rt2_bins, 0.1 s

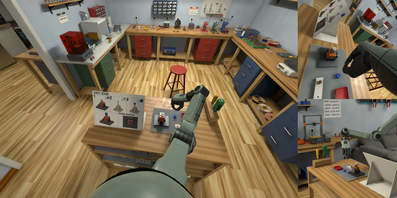R 656 -328 162, 0 1 -100, 76 65 0, 1, tips 20 43 148, 22 71 150, 8 54 75, -13 52 68. Base. Camera 110 -14 865, 69 -12 -71, -17 -98 0

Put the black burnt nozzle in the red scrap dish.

0 128 121 126 128 128 113 255 128 128 128 128 128 128 128 128 128 128 128 128 128 128 128
